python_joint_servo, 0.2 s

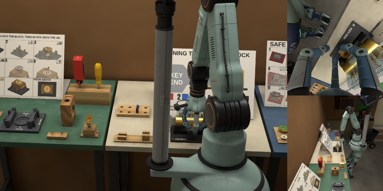R joints -16 18 145 1 18 14, 248 80 79, -10 0 -100, 100 1 -10, 34, tips 0 -25 147, 22 10 147, -22 13 147. Torso joints 318. Base. Camera -1268 193 1163, 85 5 -53, 7 -100 1
arm.servo_j([-0.279, 0.320, 2.529, 0.025, 0.312, 0.244])
arm.gripper.move(0.034)
arm.move_thumb(0.000, -0.025, 0.147)
arm.move_index(0.022, 0.010, 0.147)
arm.move_middle(-0.022, 0.013, 0.147)
torso.move(0.318)
base.move(0.000, 0.000, 0.000)

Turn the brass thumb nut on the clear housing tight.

arm.servo_j([-0.286, 0.327, 2.513, 0.016, 0.322, 0.259])
arm.move_index(0.022, 0.012, 0.147)
arm.move_middle(-0.022, 0.012, 0.147)
